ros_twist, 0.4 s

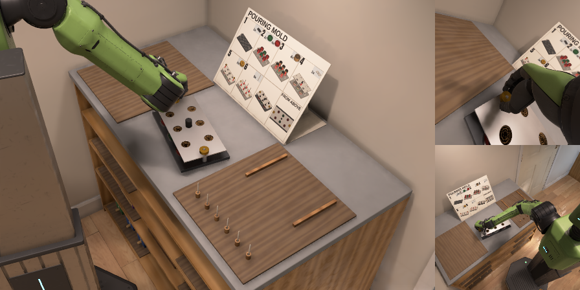R 353 -510 64, 2 -6 -100, 58 -81 6, 27, tips 15 25 125, 24 65 126, 6 67 126, -10 40 66. Base. Camera -946 -199 1120, 68 -25 -69, -33 -94 1

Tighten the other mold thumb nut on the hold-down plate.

twist: {linear: {x: -0.001, y: -0.007, z: 0.000}, angular: {x: 0.19, y: 0.01, z: -1.39}}
gripper: {position: 0.006}
thumb: {thumb_x: 0.011, thumb_y: 0.083, thumb_z: -0.035}
index: {index_x: -0.005, index_y: -0.040, index_z: -0.015}
middle: {middle_x: -0.003, middle_y: -0.037, middle_z: -0.017}
ring: {ring_x: 0.000, ring_y: 0.000, ring_z: -0.008}
cmd_vel: {linear: {x: 0.000, y: 0.000}, angular: {z: 0.000}}
